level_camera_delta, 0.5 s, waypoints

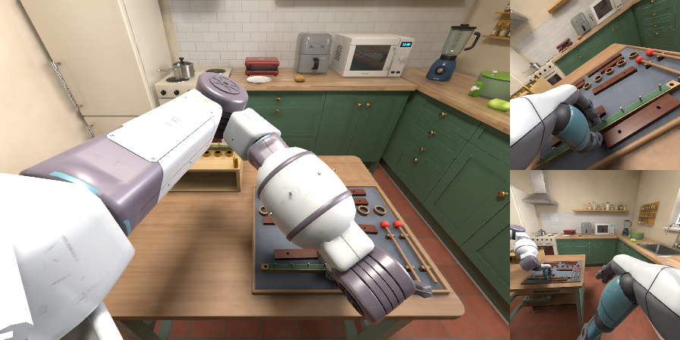R 585 218 -250, -47 83 30, 33 -15 93, 119, tips 21 -13 152, 30 130 154, 6 130 155. L 198 541 274, 0 100 7, 1 7 -100, 12, tips 21 -42 153, 33 -74 154, 9 -76 154. Base. Head 40 38. Camera 1370, 0 61 79, 100 0 0

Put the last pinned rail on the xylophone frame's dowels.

R500500500t500500500i500500500m500500500 L499474502500500500488t502484495i499509497m500506497 B500500500
